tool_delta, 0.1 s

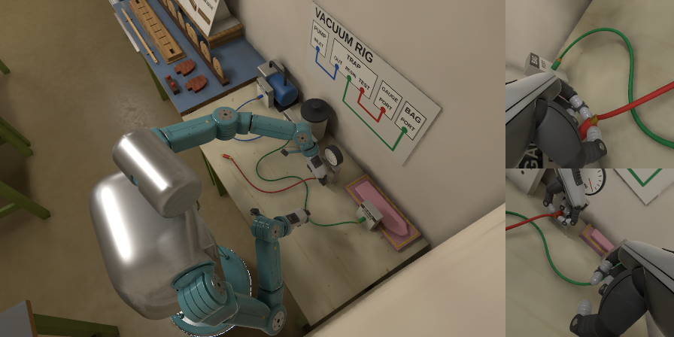R 86 1086 386, 11 99 6, 86 -12 49, 14, tips 17 26 106, 17 68 108, 6 43 74. L 189 1144 598, 15 98 9, -51 0 86, 4, tips 18 -33 107, 19 -59 108, 7 -45 66. Base. Camera 1179, -5 87 49, 100 6 0

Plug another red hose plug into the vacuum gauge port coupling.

R500500500500500500499t500500500i501501500m500500499 L499500500500500500496t500498499i501504498m500500500 B500500500
